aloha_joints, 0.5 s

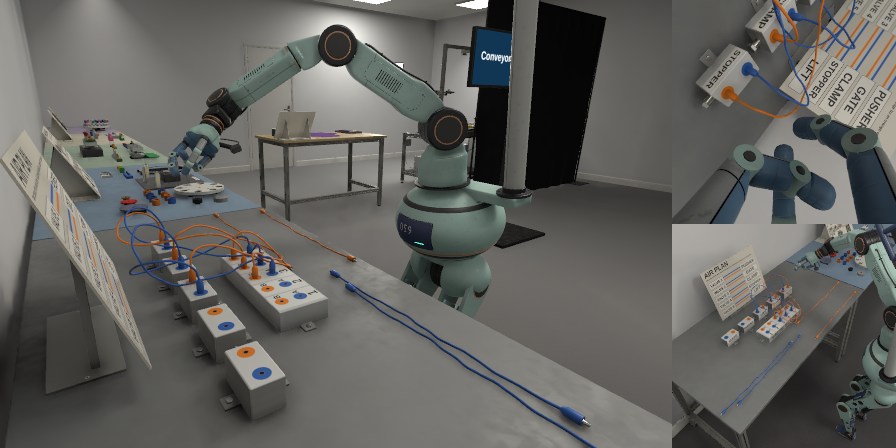R joints 30 44 73 67 56 -94, 673 -185 213, 61 49 -62, 62 19 76, 27, tips 0 29 102, 15 9 146, -15 9 147. Torso joints 286. Base. Camera 904 837 390, -53 -80 -30, -83 55 1
[0.526, 0.764, 1.272, 1.173, 0.986, -1.644, 0.19, 0.000, 0.029, 0.102, 0.015, 0.009, 0.146, -0.015, 0.009, 0.147, 0.286, 0.000, 0.000, 0.000]

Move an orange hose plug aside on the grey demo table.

[0.426, 0.462, 1.686, 0.883, 0.852, -0.899, 0.19, 0.000, 0.029, 0.102, 0.015, 0.009, 0.146, -0.015, 0.008, 0.146, 0.286, 0.000, 0.000, 0.000]
